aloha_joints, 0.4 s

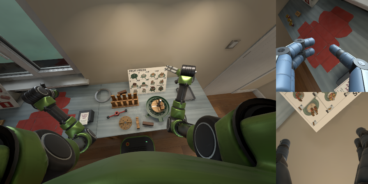R joints 18 12 118 -13 -96 -71, 622 -363 361, 77 18 -61, 23 81 53, 126, tips 0 -75 145, 12 74 146, -12 74 147. L joints 42 12 117 15 -96 77, 472 614 353, 20 73 -66, 65 -60 -47, 29, tips 0 23 146, 12 -23 146, -12 -22 146. Torso joints 740. Base. Head -6 59. Camera 101 -6 950, 51 -5 -86, -10 -99 0
[0.737, 0.215, 2.050, 0.258, -1.670, 1.340, 0.23, 0.000, 0.023, 0.146, 0.012, -0.023, 0.146, -0.012, -0.022, 0.146, 0.316, 0.215, 2.056, -0.231, -1.676, -1.236, 1.00, 0.000, -0.075, 0.145, 0.012, 0.074, 0.146, -0.012, 0.074, 0.147, 0.740, 0.000, 0.000, 0.000, -0.101, 1.029]

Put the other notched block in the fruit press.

[0.738, 0.215, 2.050, 0.258, -1.670, 1.340, 0.23, 0.000, 0.023, 0.146, 0.012, -0.023, 0.146, -0.012, -0.022, 0.146, 0.311, 0.218, 2.054, -0.370, -1.678, -1.937, 1.00, 0.000, -0.075, 0.145, 0.012, 0.074, 0.146, -0.012, 0.073, 0.147, 0.740, 0.000, 0.000, 0.000, -0.101, 1.029]
